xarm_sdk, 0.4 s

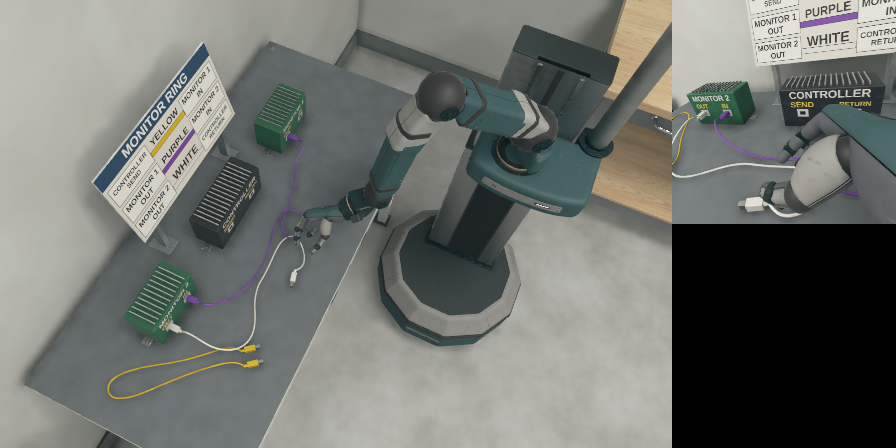R 470 -406 109, 76 -5 -64, -7 -100 0, 16, tips 16 25 124, 15 68 126, 7 44 74. Base. Camera 1023 -106 1454, -43 -17 -89, -43 90 3
arm.set_servo_cartesian([470.2, -406.1, 109.3, 179.6, -50.1, -3.5])
arm.set_gripper_position(139)
arm.move_thumb(15.5, 25.3, 124.3)
arm.move_index(15.2, 68.4, 125.5)
arm.move_middle(6.6, 43.5, 73.9)
base.move(0.0, 0.0, 0.0)

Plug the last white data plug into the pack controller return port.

arm.set_servo_cartesian([499.2, -412.2, 65.9, 179.7, -50.1, -1.9])
arm.set_gripper_position(142)
arm.move_thumb(15.4, 25.4, 124.3)
arm.move_index(15.1, 68.1, 125.5)
arm.move_middle(6.6, 43.6, 73.8)
